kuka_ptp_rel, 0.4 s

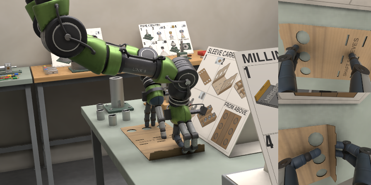R joints 3 5 68 25 -74 87, 469 -234 853, -3 -28 -96, -11 -95 28, 25, tips 0 -17 124, 12 26 131, -12 26 131. L joints -21 15 57 42 -66 88, 483 -10 866, 1 0 -100, -12 -99 -1, 126, tips 0 74 146, 12 -74 147, -12 -74 147. Torso joints 845. Base. Camera -77 -1244 1284, 37 90 -21, 92 -39 -6

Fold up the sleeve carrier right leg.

R: PTP_REL {A1 0.54, A2 -0.52, A3 1.42, A4 3.98, A5 -1.12, A6 -1.78}
R: GRIP(30.2)
R: SET_thumb({thumb_x 0.0, thumb_y -2.1, thumb_z 0.8})
R: SET_index({index_x 0.0, index_y 2.4, index_z 1.1})
R: SET_middle({middle_x 0.0, middle_y 0.9, middle_z 0.8})
L: PTP_REL {A1 -0.02, A2 0.02, A3 -0.05, A4 0.00, A5 0.04, A6 0.01}
L: GRIP(116.5)
